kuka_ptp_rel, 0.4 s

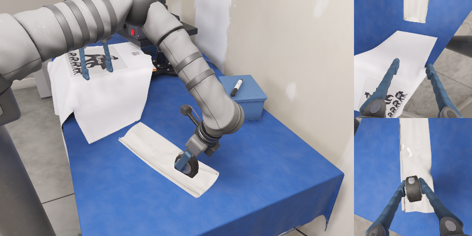R joints 99 -6 131 98 56 90 -30, 436 -372 67, -6 43 -90, 99 14 0, 31. L joints 101 30 -102 117 -114 96 -35, 420 70 218, 0 0 -100, -100 3 0, 80. Camera 7 -785 664, 56 59 -59, 73 -69 1

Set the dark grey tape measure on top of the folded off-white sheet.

R: PTP_REL {A1 -2.12, A2 0.25, A3 0.24, A4 -1.44, A5 1.65, A6 -0.36, A7 0.05}
R: GRIP(0.0)
